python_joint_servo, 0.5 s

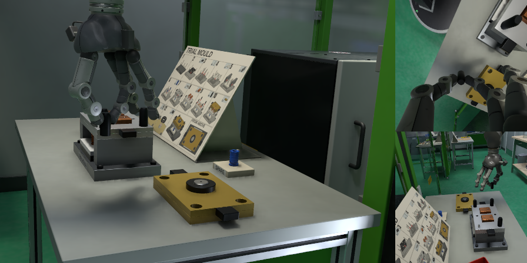R joints 71 30 25 112 -31 50 -65, 381 -383 171, 0 0 -100, 96 29 0, 14, tips 0 -19 175, 30 98 175, 0 17 178, -30 94 176. Torso joints 810. Camera 41 -1190 340, 55 81 -22, 83 -55 5
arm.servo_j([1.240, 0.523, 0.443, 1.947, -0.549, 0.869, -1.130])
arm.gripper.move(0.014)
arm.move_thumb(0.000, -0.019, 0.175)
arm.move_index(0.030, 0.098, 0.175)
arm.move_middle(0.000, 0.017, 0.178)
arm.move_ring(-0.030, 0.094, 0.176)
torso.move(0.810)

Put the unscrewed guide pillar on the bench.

arm.servo_j([1.263, 0.732, 0.264, 1.815, -0.492, 0.736, -0.856])
arm.gripper.move(0.000)
arm.move_thumb(0.000, -0.002, 0.168)
arm.move_index(0.030, 0.099, 0.175)
arm.move_middle(0.000, -0.010, 0.164)
